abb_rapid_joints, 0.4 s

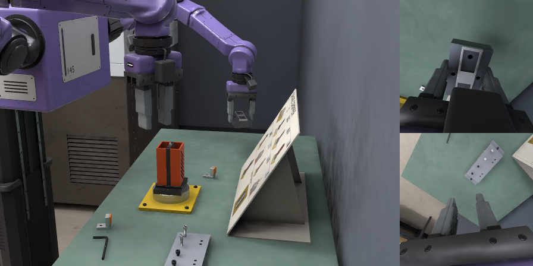R joints 155 58 30 109 88 98 -145, 462 -330 332, 0 0 -100, 54 84 0, 34. L joints 124 66 31 101 79 73 -63, 475 401 129, 0 0 -100, 93 36 0, 58. Torso joints 822. Base. Camera 788 -1147 593, -27 91 -31, 96 28 0
T_ROB_R: MoveAbsJ [154.6,58.1,29.7,108.8,87.6,97.9,-145.0], vmax, fine, tool0;
T_ROB_R: g_MoveTo 33.8;
T_ROB_L: MoveAbsJ [124.3,65.8,31.5,100.9,79.4,72.8,-63.2], vmax, fine, tool0;
T_ROB_L: g_MoveTo 57.6;
Set_torso [822.1];
Set_base [0.0,0.0,0.0];

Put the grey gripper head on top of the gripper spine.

T_ROB_R: MoveAbsJ [154.7,58.2,29.7,108.9,87.5,97.9,-144.9], vmax, fine, tool0;
T_ROB_L: MoveAbsJ [128.0,61.1,36.8,115.8,76.9,77.7,-22.2], vmax, fine, tool0;
T_ROB_L: g_MoveTo 47.6;
Set_base [-0.1,0.0,0.0];
